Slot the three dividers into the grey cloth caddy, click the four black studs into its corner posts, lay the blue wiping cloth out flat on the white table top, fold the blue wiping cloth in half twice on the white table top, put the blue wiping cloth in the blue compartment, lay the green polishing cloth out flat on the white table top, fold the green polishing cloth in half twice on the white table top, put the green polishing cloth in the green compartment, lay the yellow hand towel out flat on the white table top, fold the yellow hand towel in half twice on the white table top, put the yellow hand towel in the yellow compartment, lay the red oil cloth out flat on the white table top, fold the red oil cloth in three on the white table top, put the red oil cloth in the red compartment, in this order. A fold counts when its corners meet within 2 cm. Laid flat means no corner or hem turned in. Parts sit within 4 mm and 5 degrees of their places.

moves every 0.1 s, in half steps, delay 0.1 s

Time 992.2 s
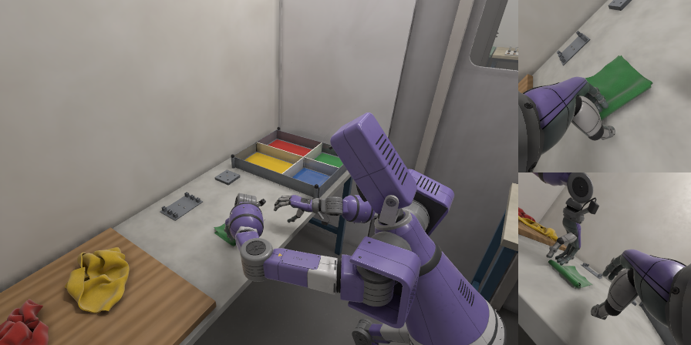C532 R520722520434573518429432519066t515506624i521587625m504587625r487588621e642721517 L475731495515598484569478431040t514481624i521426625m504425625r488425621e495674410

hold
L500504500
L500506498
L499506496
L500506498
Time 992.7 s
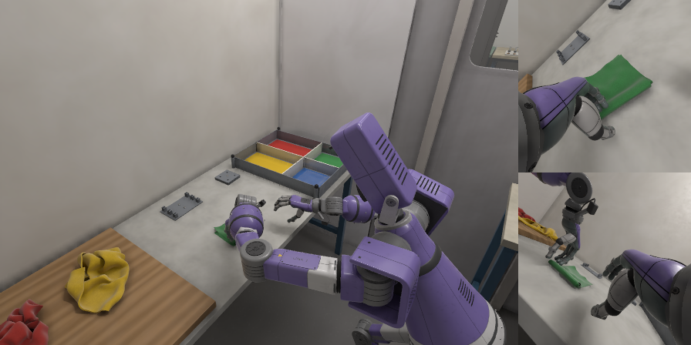C532 R520722520434573518429432519066t515506624i521587625m504587625r487588621e642721517 L475732494515598484569478431040t514481624i521426625m504425625r488425621e495675410

hold
hold
hold
L500500498
L502500498
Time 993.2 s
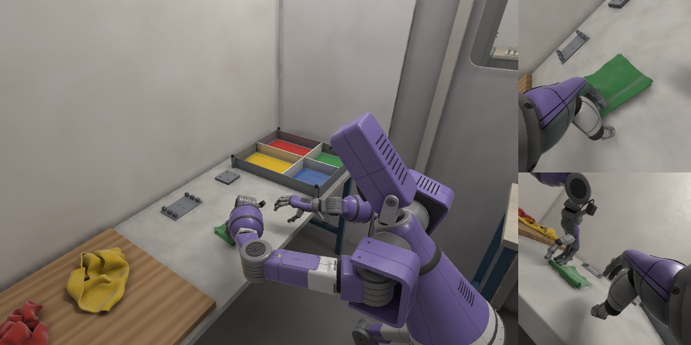C532 R520722520434573518429432519066t515506624i521587625m504587625r487588621e642721517 L475733494515598484569478431040t514481624i521426625m504425625r488425621e495675410

L503500495
L503500495
L505500495
L507500494
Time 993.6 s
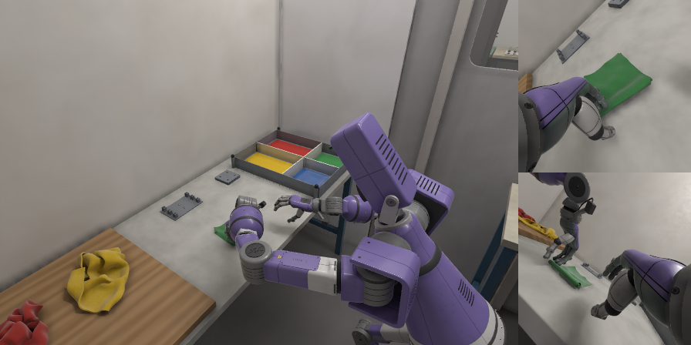C532 R520722520434573518429432519066t515506624i521587625m504587625r487588621e642721517 L476733493515598484569478431040t514481624i521426625m504425625r488425621e495675409

L505500493
L505500493
hold
L502500498
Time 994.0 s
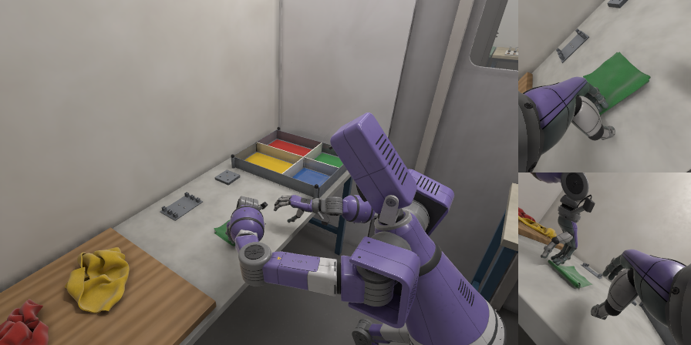C532 R520722520434573518429432519066t515506624i521587625m504587625r487588621e642721517 L477733492515598484569478431040t514481624i521426625m504425625r488425621e494675407

hold
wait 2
L504502499
L505502497
L503502497
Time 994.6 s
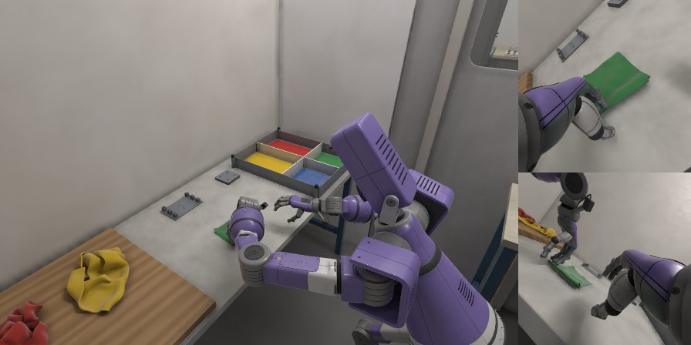C532 R520722520434573518429432519066t515506624i521587625m504587625r487588621e642721517 L477733492515598484569478431040t514481624i521426625m504425625r488425621e494675407

L502504498
L500506500
L500506500
L500504500
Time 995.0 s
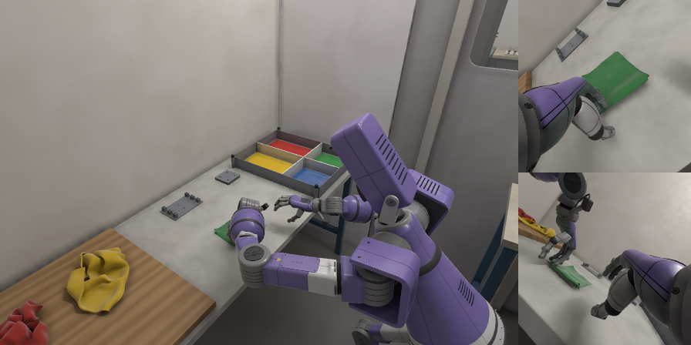C532 R520722520434573518429432519066t515506624i521587625m504587625r487588621e642721517 L478734491515598484569478431040t514481624i521426625m504425625r488425621e494676406

L500504500
hold
hold
hold
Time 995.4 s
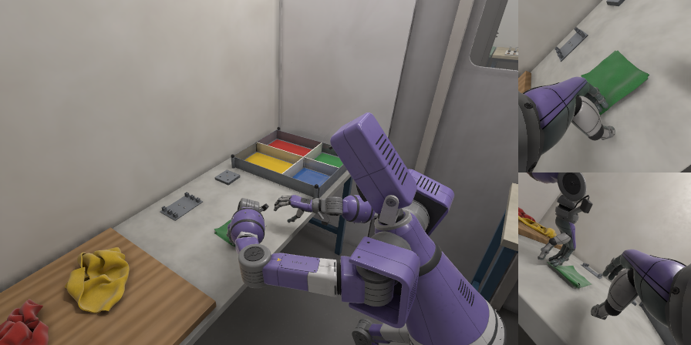C532 R520722520434573518429432519066t515506624i521587625m504587625r487588621e642721517 L478734491515598484569478431040t514481624i521426625m504425625r488425621e494676406

L500496500
L500492500
L500488500
L500484500r500499500
L498482502
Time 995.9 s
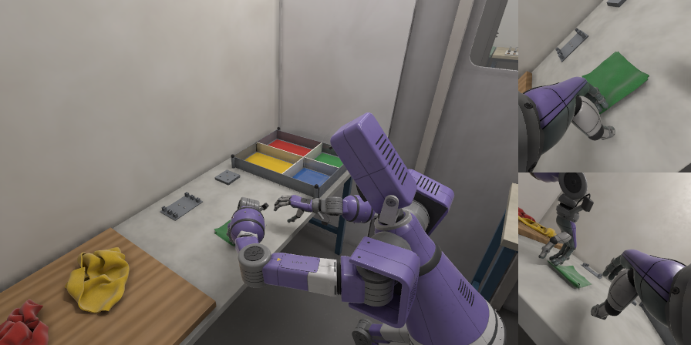C532 R520722520434573518429432519066t515506624i521587625m504587625r487588621e642721517 L478733491515598484569478431040t514481624i521426625m504425625r488425621e494676406

L495484505502500502500t501503500i500497500m500497500r500497500e500486502
L487484517505504505500t501505500i500496500m500496500r500496500
R500500500 L478484530510508508500t500503500i500498500m500498500r500498500
L474488539513510511500t500507500i500494500m500494500r500494500
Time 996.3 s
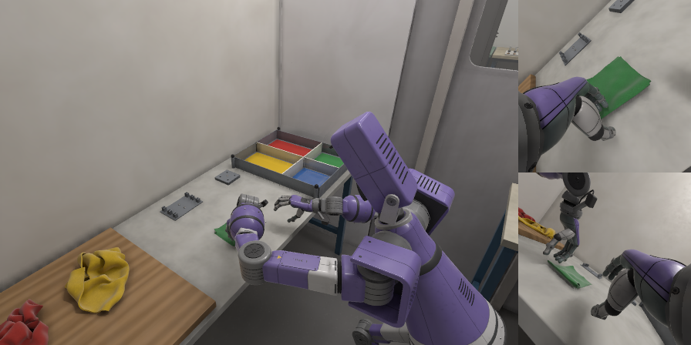C532 R520722520434573518429432519066t515506624i521587625m504587625r487588621e642720517 L476729493513598486568481430045t515483624i521423625m504423625r487423621e494673407

L472488539513510511500t500502500i500497500m500498500r500498500
L472488541513510511500t500507500i500493500m500493500r500493500
L474488541513510511500t500502500i500498500m500498500r500498500
L479490533512506510500t500507500i500494500m500493500r500493500
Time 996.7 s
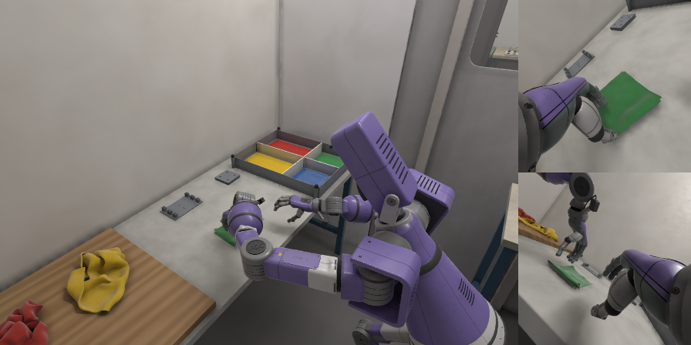C532 R520722520434573518429432519066t515506624i521587625m504587625r487588621e642721517 L470726502505600494564493423054t515488624i521418625m504419625r487418621e496674411

L485490524510504508500t500506500i500494500m500494500r500494500
L490494512
hold
hold
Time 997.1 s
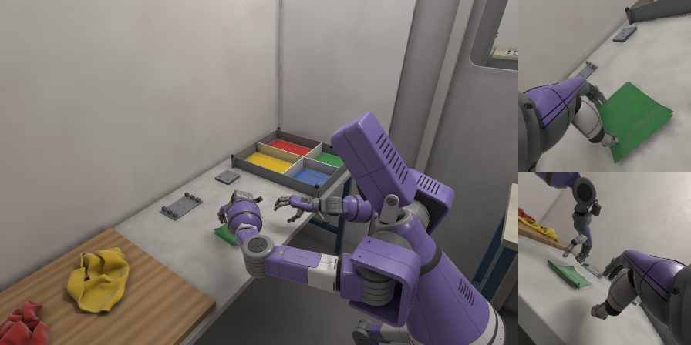C532 R520722520434573518429432519066t515506624i521587625m504587625r487588621e642720517 L466725507499600500561501421068t515495624i521411625m504411625r487411621e497674414

hold
L501502504500508500500t500502500i500498500m500498500r500498500
L502502508500514500500
L505504511500520500500t500505500i500495500m500495500r500495500
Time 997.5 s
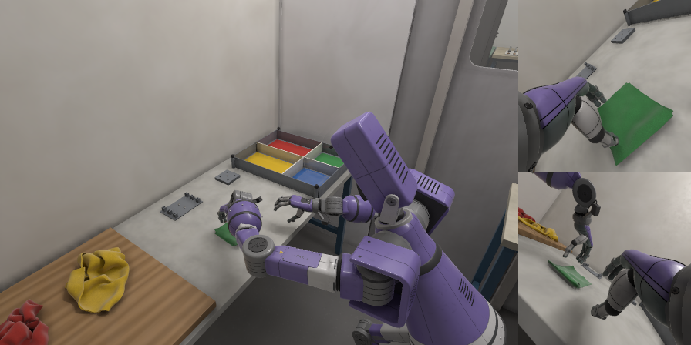C532 R520722520434573518429432519066t515506624i521587625m504587625r487588621e642720517 L466725508499600501558501419071t515496624i521410625m504410625r487409621e497675414

L503506516500526500500t500502500i500498500m500498500r500498500
L504508518500530500500t500506500i500494500m500494500r500494500
L504508518500530500500t500503500i499498500m500498500r500498500
L504506518500528500500t500507500i499493500m500493500r500493500
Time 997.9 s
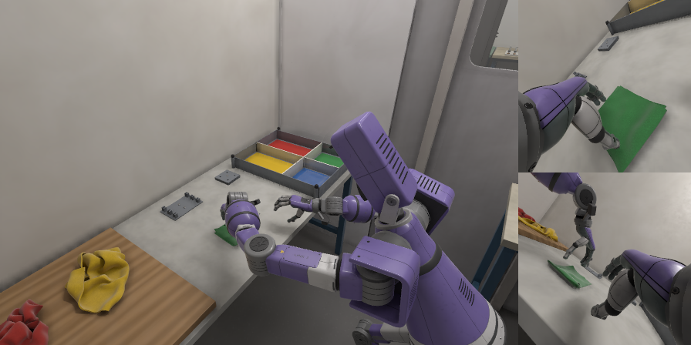C532 R520722520434573518429432519066t515506624i521587625m504587625r487588621e642720517 L467726511499600501541501409082t515502624i522404625m504405625r487404622e498676417

L504506518500528500500t500502500i500498500m500497500r500497500
L506508517500528500500t500507499i500496500m500492500r500493500
L504508518500528500500t500503500i500498500m500497500r500497500
L501506514500524500500t500506499i500494499m500494500r500494500
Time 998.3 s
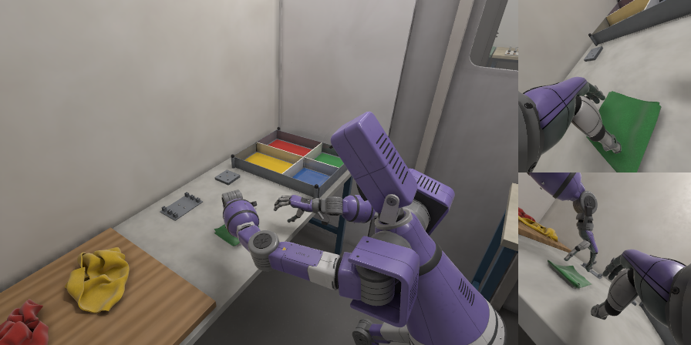C532 R520722520434573518429432519066t515506624i521587625m504587625r487588621e642720517 L468728515500600501521501402094t515508624i521399625m504398625r487398622e501678423

L502504510500516500500
L501504504500508500500i500497499
hold
L500500500
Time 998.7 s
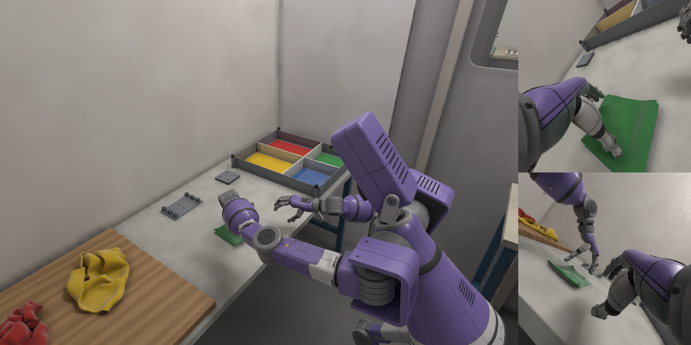C532 R520722520434573518429432519066t515506624i521587625m504587625r487588621e642720517 L469729517500600501510501401096t515512623i521395624m504394625r487393622e505678428

hold
hold
L502506500500506500500
L504514499500512500500
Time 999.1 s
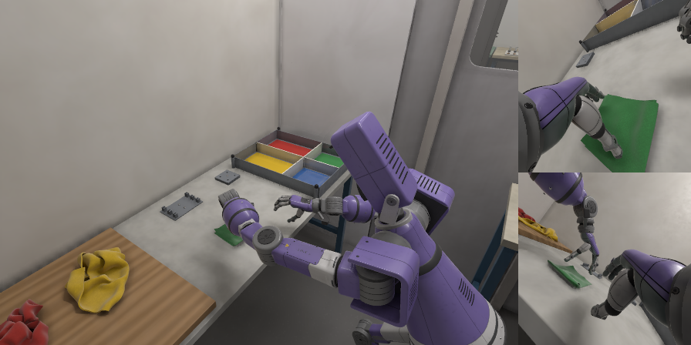C532 R520722520434573518429432519066t515506624i521587625m504587625r487588621e642720517 L469729517500600501510501401096t515512623i521396625m504394625r487393622e505678428

L505524497500518500500
L505528495500522500500
L503524495500516500500
L502518500
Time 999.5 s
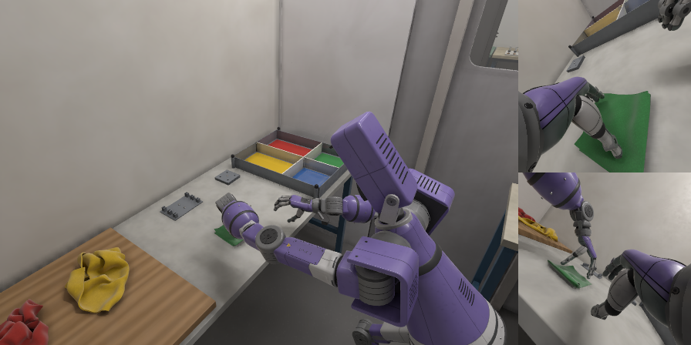C532 R520722520434573518429432519066t515506624i521587625m504587625r487588621e642720517 L470734516500600501496501400096t515512623i521396625m504394625r487393622e507680431

L498514500
L498514500
L500512500
L500510500
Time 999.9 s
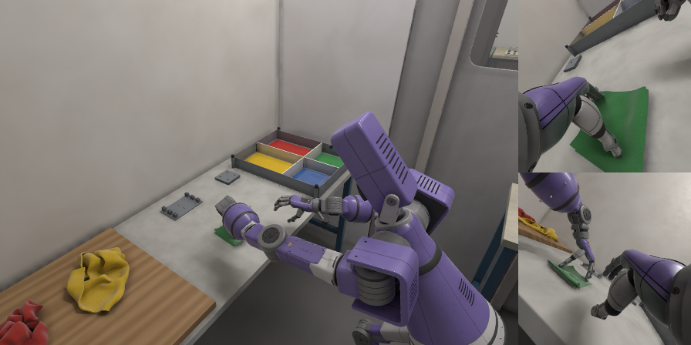C532 R520722520434573518429432519066t515506624i521587625m504587625r487588621e642720517 L470737516500600501495501400096t515512623i521396625m504394625r487393622e509681433

hold
hold
hold
L507502492500498500500
L519502483e458514440
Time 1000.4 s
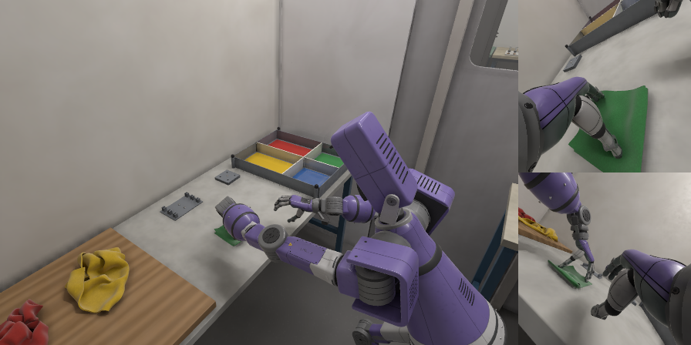C532 R520722520434573518429432519066t515506624i521587625m504587625r487588621e642720517 L469737516500600501495501400096t515512623i521396625m504394625r487393622e509681434

L529500475498498500500
L541500470498496500500
L544500468500496498500
L544498466500496498500
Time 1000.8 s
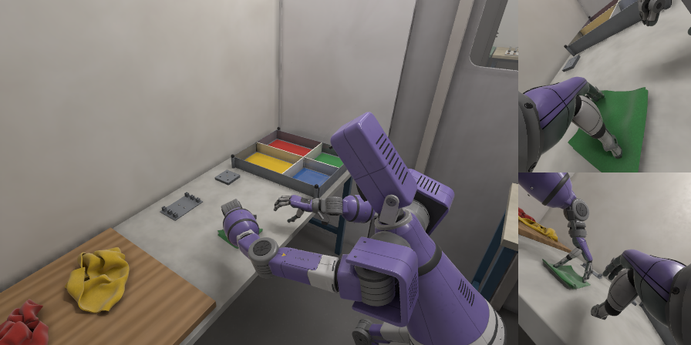C532 R520722520434573518429432519066t515506624i521587625m504587625r487588621e642721517 L475737512499600501498501400096t515512623i521396625m504393625r487393622e500684419

L544500466500496498500
L544502468500496498500m501501500
L544502468500496498500
L542500468500496500500e487494462
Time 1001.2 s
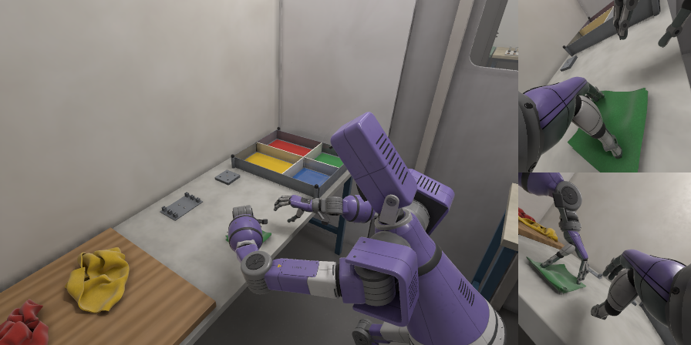C532 R520722520434573518429432519066t515506624i521587625m504587625r487588621e642721517 L485737504499600501501501400096t515512623i521396625m504393625r487393622e496685407

L542500470500496500500
L542500470500496498500
L540502469498496498500
L538502469
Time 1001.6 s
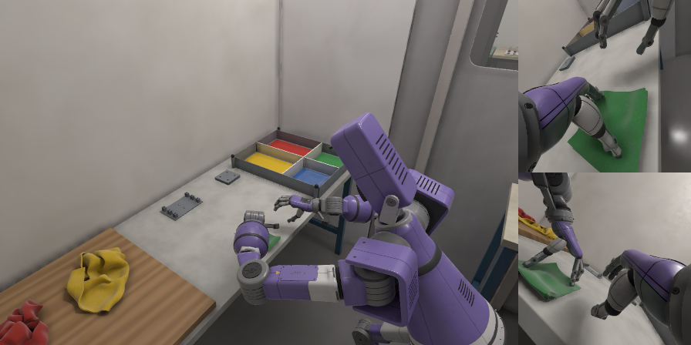C532 R520722520434573518429432519066t515506624i521587625m504587625r487588621e642721517 L494737498499600502505502400096t515512623i521396625m505394625r487393622e494684398

L533500474500498500500m499500500
L523500483500498500500
L513500493
L506500499
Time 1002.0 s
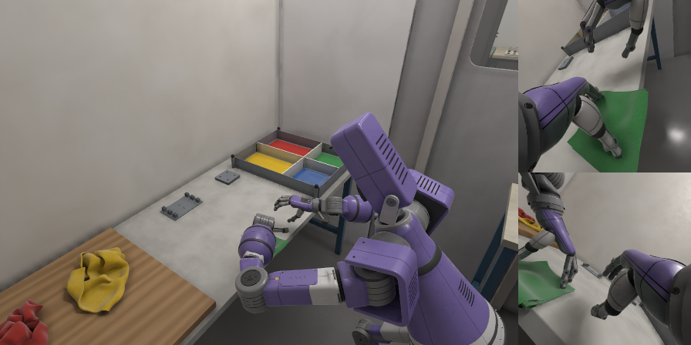C532 R520722520434573518429432519066t515506624i521587625m504587625r487588621e642721517 L501737492499600501507502400096t515512623i521396625m504394625r487393622e493685393

hold
hold
L498490500
R498498500 L498476500m501500500
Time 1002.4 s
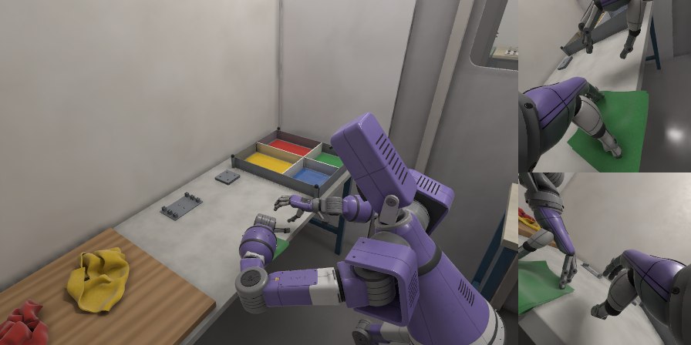C532 R520722520434573518429432519066t515506624i521587625m504587625r487588621e642721517 L502737492499600501507501400096t515512623i521396625m504394625r487393622e493685393

R500496498 L498462498e496474499
R501498496 L495454495500498500500t500498501i500501500m500502500r500502500
R501498494500504500500 L487460487508490500500
R499496494500508498500 L479472480517482502500t500496501i500502500m500503500r500502500
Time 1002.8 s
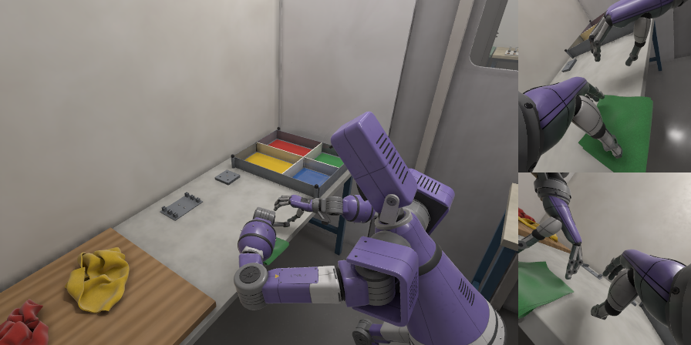C532 R520722520434573518429432520066t515506624i521587625m504587625r487588621e642720517 L501729491499600502508502400096t515511623i521398625m504395625r487395622e492681392

R498494492500510498500 L476476475522480505500t500496501i500498499m500501500r500503500
R501496494500510498500 L475478473522478505500t500491502i500501500m500503501r500505500
R500496492500510498500 L478480474522478505500t500498500i500499499m500505500
R497496488500510498500 L478484474522478505500t500497501i500495499m500502501r500504500
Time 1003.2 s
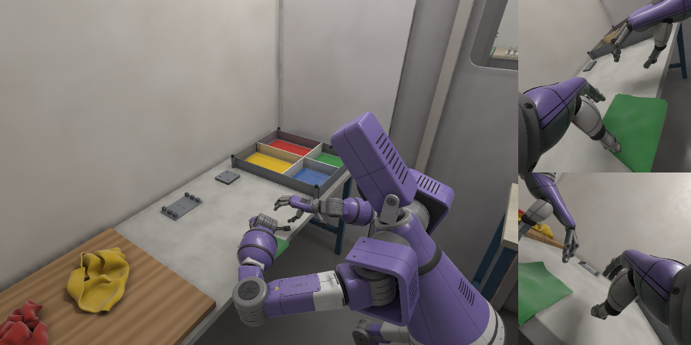C532 R521721518437574522430433525066t515506624i521587625m504587625r487588621e639724514 L496723486494598517524518405088t515504625i520404627m504397625r487399622e492682381

R494496483500510498500 L480488476524478505500t500501499m500501500r500502500
R491496477500510498500 L487492480524478507500t500497499i501496498m500505500r500504500
R488498476502504502500e478518484 L495494485523482509500t500498499m500504500
R486500474503498505500t500499500i500501500m500501500r500501500 L499498486525486513500t500497500i500503499m500505500r500504500
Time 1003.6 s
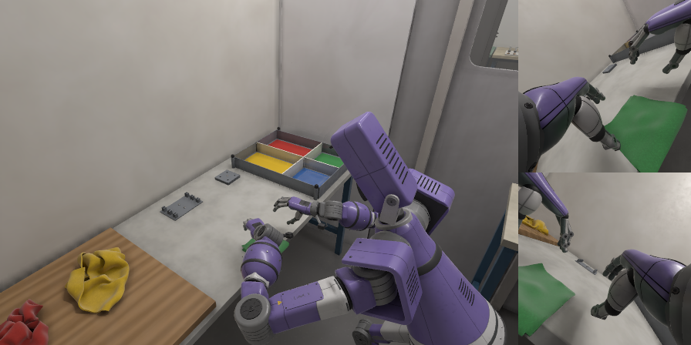C532 R519720514439575526431434530066t515506624i521587625m504587625r487588621e634728510 L492721482485593533537536414085t515502625i521402627m504402625r487403622e494686372

R484500473502496508500 L504500491526488515500i500500499m500501500r500501500e517534474
R479500470502496508500i500501500 L507502492526488515500t500494501i500497499m500501500r500501500
R478500466504494507500t500499500m500501500 L507504494526488515500t500499500i500497499m500502500r500502500
R478500464504494507500t500499500i500501500m500501500r500501500 L509506494526488515500t500497500i500503500m500505500r500504500
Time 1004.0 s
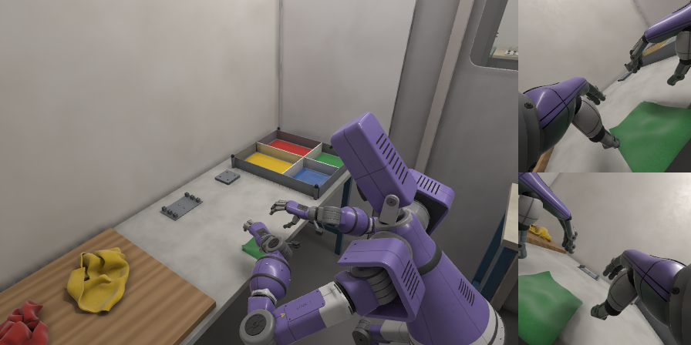C532 R515720508435571526434430527067t515506624i521588625m504588625r487589621e631732506 L492720480472583548540555427080t515498625i521401626m504405626r487405622e498694366

R482502467504494507500 L512508491526488515500i500509500
R486506472501496506500t500499500e493510485 L512508491524488515500t500499500i500499500m500501500
R492506483501498504500e497494513 L509506494517492511500t500494500i500501500m500501500
Re500476539 Lt500499500i500502500m500501500
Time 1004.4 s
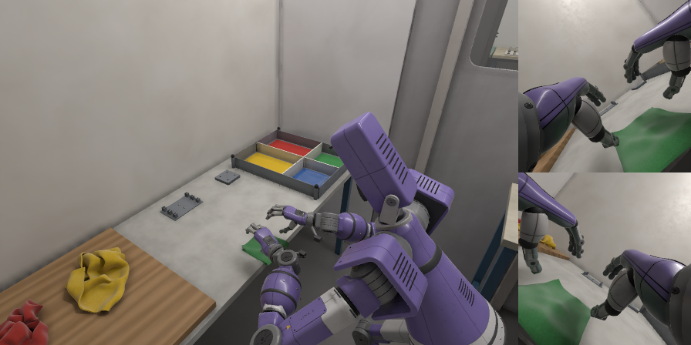C532 R511720501430567525437426523069t515505624i521589625m504589625r487589621e628735502 L494721479460570559539571442075t515497625i521405626m504408626r487409622e504705363

Re499466549 Li500503500
R502500498500500502500e501470541 L502502498500500502500i500502500m500502500r500501500
R508510482502498510500 L516510488512498508500i500502500m500501500
R519520467506498519500 L532518477521496514500
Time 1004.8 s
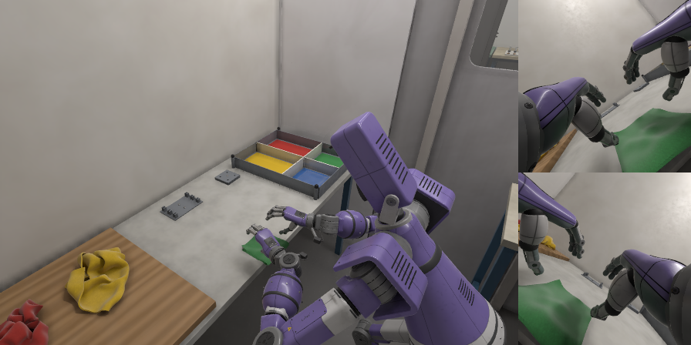C532 R511721501429565526439424522069t515505624i521589625m504589625r487589621e628729510 L495721478457567561538574444071t515495625i521408626m504410626r487409622e506707362

R539530463510500526500e563538433 L544526468526498517500e546544469
R551536464511500530500e578532425 L551534464527500519500t500497500i500499500m500502500
R549538464510500528500 L549540464524500517500t500500499i500500499m500500499
R542544466510500526500e555516432 L546542467524500517500t500499500m500501500
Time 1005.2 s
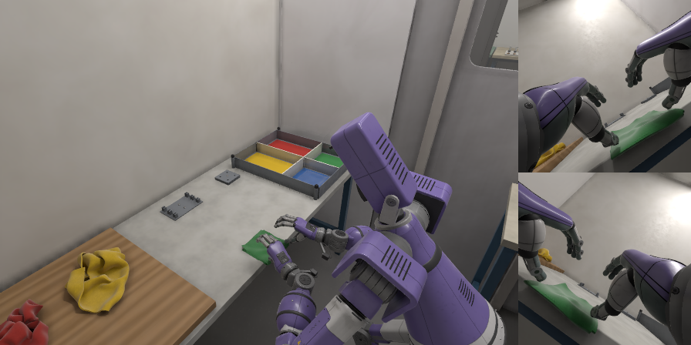C532 R520727493417548529455412516069t515505624i521589625m504589625r487590621e640735498 L504727472450549571528587460069t515495625i521409626m504411625r487410622e515716355

R527550475506500519500 L534550476517500513500t500502500i500499500m500499500
R513556487505498511500 L520562487510500508500t500501500i500501500
R498554500504500507500 L502562502
R488550509501500506500 L489558513e503516524
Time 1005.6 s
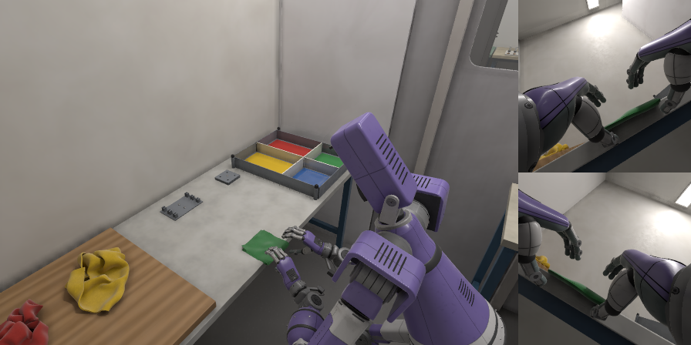C532 R524737489412536531466407512069t515505624i521589625m504589625r487589621e648737489 L510738468446536576521593470070t515496625i521410625m504411625r487410622e524722353

R480534513503500514500 L478536521
R477518515507500521500 L472514523
R480506511509500521500 L476502520
R487502507505500515500 L483498516
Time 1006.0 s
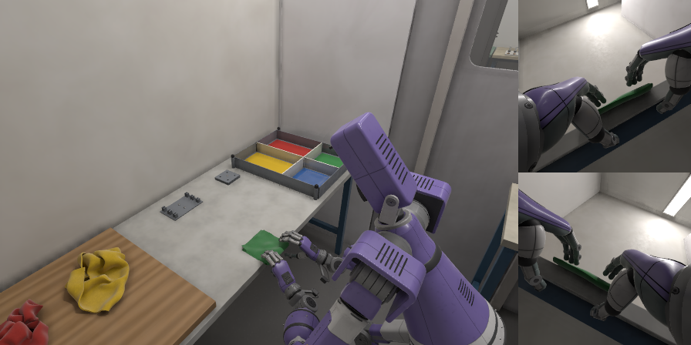C532 R520743491408524532477403508069t515505624i521589625m504589625r487590621e641738493 L505744472446536576521593470070t515496624i521411625m504411625r487410622e524725358

R493500504 L490498510
R498500500500500502500
hold
hold
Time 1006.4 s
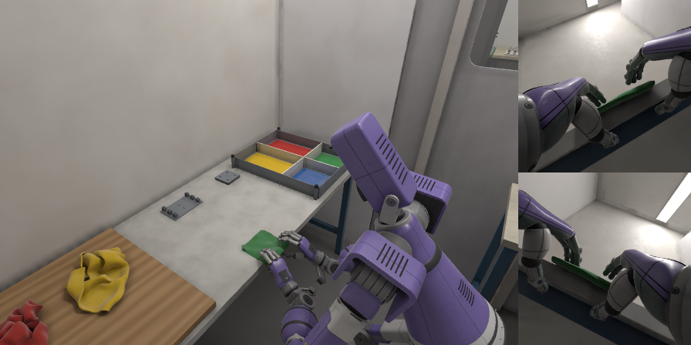C532 R519743492407519532483402506069t515505624i521589625m504589625r487589621e637738494 L504744474446536576521593470070t515496624i521411625m504411625r487410622e523725360

R500498500t500503500i500497500m500498500r500497500 L502498500t500498500i500503500m500502500r500502500
R502496498m500499500r500493500 L504494499i500502500m500501500r500507500
R503494497500500498500t500508500i500495500m500498500 L503492497t500493500i500504500m500502500
R503492497t500505500i500495500m500496500r500497500 L503490493t500496500i500504500m500504500r500503500
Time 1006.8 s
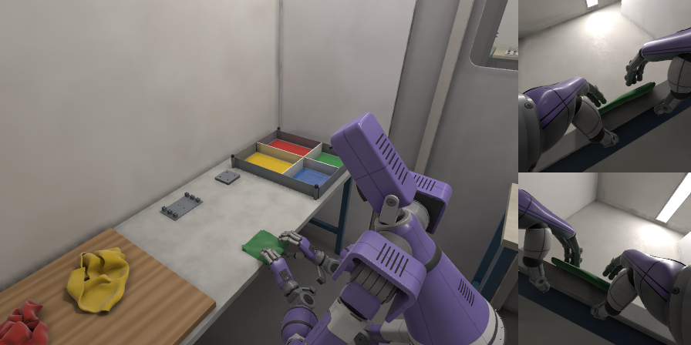C532 R519742492407519532482402506065t515507624i521586625m504588625r487585621e637738493 L504743474446536576521593470067t515494624i521413625m504412625r487414622e523725360

R503492497t500508500i500491500m500490500r500494500 L503490493t500492500i500510500m500510500r500506500
R502492498500500498500t500511500i500488500m500488500r500489500 L503490495t500489500i500512500m500512500r500511500
R502492498t500511500i500488500m500488500r500488500 L503490495t500489500i500512500m500512500r500512500
R503492497t500503500i500495500m500495500r500495500 L503492493t500497500i500505500m500505500r500505500
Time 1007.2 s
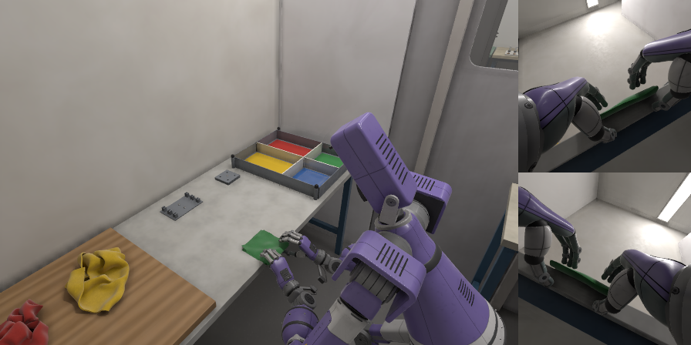C532 R520740491408520532481402507043t515518624i521575625m504577625r487576621e639738493 L505741472446537576521593470045t515484625i521424625m504423625r487424622e523724358

R503492497t500502500i500496500m500495500r500495500 L503494495t500497500i500505500m500505500r500505500
R502494500t500502500i500496500m500495500r500495500 L504494499t500497500i500505500m500505500r500505500
R500496500t500503500 Lt500496500m500505500r500505500
R500498500500500498500t500504500i500496500m500495500r500495500 Lt500495500i500505500m500505500r500505500
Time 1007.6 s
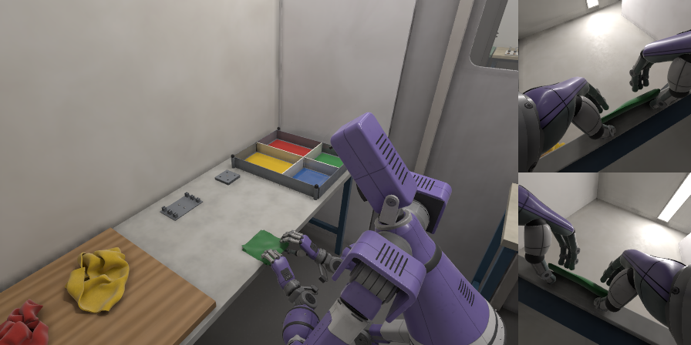C532 R520739491408520532481402507032t515522624i521568625m504570625r487568621e640738493 L505739472446536576521593470033t515479625i521431625m504430625r488431622e523724357

Rt500504500i500496500m500495500r500495500 Lt500495500i500505500m500505500r500505500
R500502500500500500500t500505500i500496500m500495500r500495500 Lt500495500i500505500m500505500r500505500
Rt500505500i500496500m500495500r500495500 Lt500495500i500505500m500505500r500505500
R500500500t500505500i500496500m500495500r500495500 Lt500495500i500505500m500505500r500505500
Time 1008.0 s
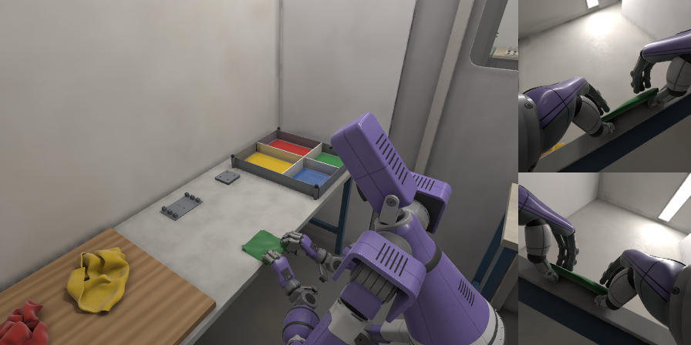C532 R520739491408521532480402507022t515526624i521564625m504564625r487562621e640738493 L505739472446536576521593470022t515473625i521437625m504436625r488437622e523724357

Rt500505500i500496500m500495500r500495500 Lt500495500i500505500m500505500r500505500
R500498500t500505500i500495500m500495500r500495500 L500498500t500495500i500505500m500505500r500505500
R502494500t500505500i500495500m500495500r500495500 L500496500t500495500i500505500m500505500r500505500
Rt500505500i500495500m500495500r500495500 Lt500495500i500506500m500505500r500505500
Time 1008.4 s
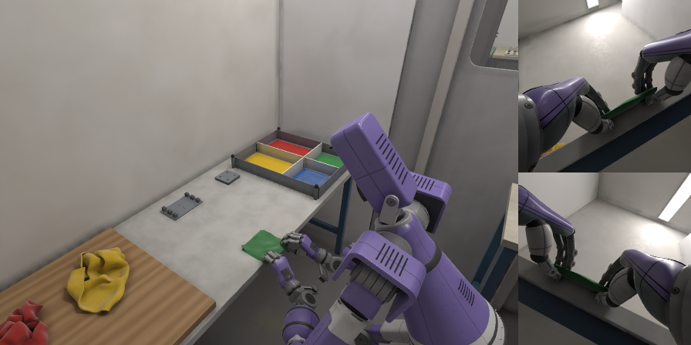C532 R520739491408521532480402507011t515532624i521559625m504558625r487556622e640738493 L505739472446536576521593470010t515467625i521443626m504442626r487443622e523724357

R500498500t500505500i500495500m500495500r500495500 L500498500t500494500i500506500m500506500r500506500
Rt500505500i500495500m500495500r500495500 Lt500494499i500506499m500506499r500506500
Rt500505500i500495500m500494500r500495500 Lt500492499i500507498m500506499r500506500
Rt500507499i500494499m500494499r500496500 Lt500496499m500507499
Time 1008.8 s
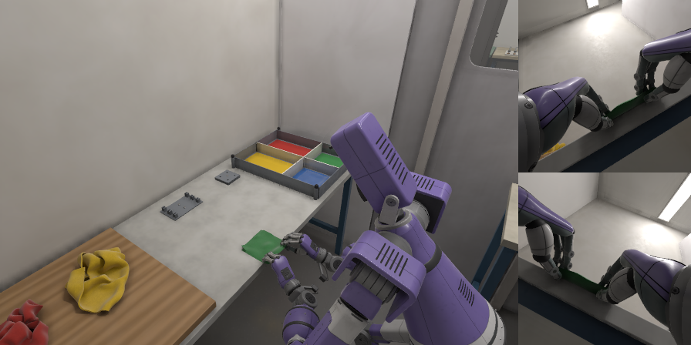C532 R520738491408521532480402507003t515536625i521554626m504553626r487550622e640738493 L505739472446536576521593470003t515466626i521447626m504447626r487450622e523724357

Rt500505499i500494498m500496499 Lt500492498m500502499
Rt500511497i500493498m500496498 Lt501485496i499508497m500504498
Rt501516495i499491497m501495497 Lt501480494i499511496m500505497
Rt501520494i499489496m501494497 Lt501480494
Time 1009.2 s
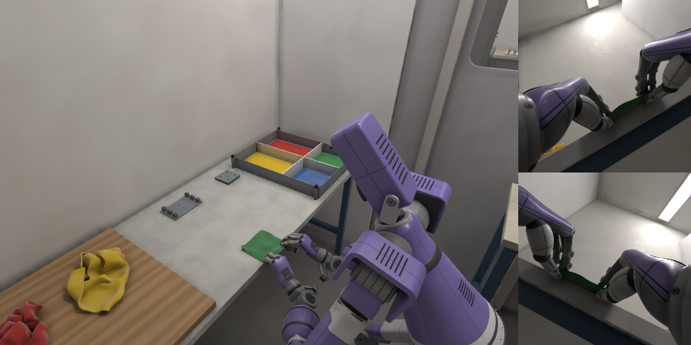C532 R520738491408521532480402507002t515535626i522553626m504551627r487548622e640738493 L505739472446536576521593470002t515466626i521448626m504448626r487452622e523724357

hold
hold
R495492503496500493500i498489496m500493497 L497492503500500498500m501506497
R489480507495500485500 L493482506497500497500
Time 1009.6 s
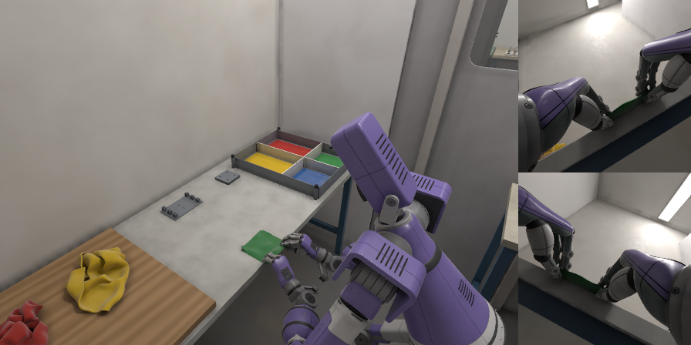C532 R520738491408522532479402507001t516536626i522553626m504551627r487548622e640738493 L505739472446537576521593470001t515465626i522449626m503448626r487451623e523724357

R486472509493500479500 L490472508495500497500
R483464514492500473500t501520493i499488496m501493496 L486466511493500497500
R483460514490498475500e497508478 L479460515490500494500t501479493e477480505
R482452512491498479500e480494523 L479456515486500491500t501484495i498508497m501504498
